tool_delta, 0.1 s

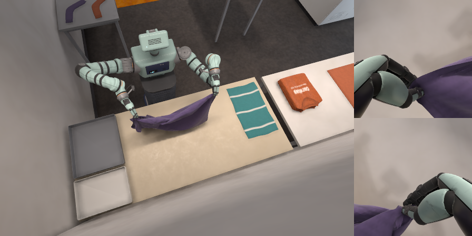R -218 932 350, 30 80 -52, 39 -60 -70, 0, tips 15 37 103, 19 48 106, 6 43 104. L 260 935 505, 9 83 -55, -15 56 82, 0, tips 15 -36 103, 18 -49 106, 6 -45 104. Base. Camera 1430, 2 94 34, 100 -3 0

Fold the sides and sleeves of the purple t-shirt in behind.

R501512465492500499500t502529483i497476487m498492496 L498487464509501501500t502473484i498523488m498510494 B500500500
